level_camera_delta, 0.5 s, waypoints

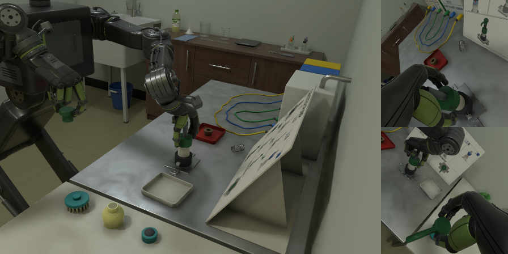R -276 338 716, -1 100 1, 98 1 -20, 30, tips 15 23 124, 24 68 126, 6 69 125, -10 43 56, -22 42 51. L 15 471 842, 0 100 0, -57 0 -82, 56, tips 15 -11 124, 24 -82 125, 6 -83 125, -10 -40 66, -21 -39 59. Base. Camera 563, 3 46 89, 100 -7 0

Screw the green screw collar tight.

R500500500500500500485t502518496i498490497m501492497r500500500l500500500 L500500500500500500484t500493500i500509500m500509500r500500500l501500499 B500500500
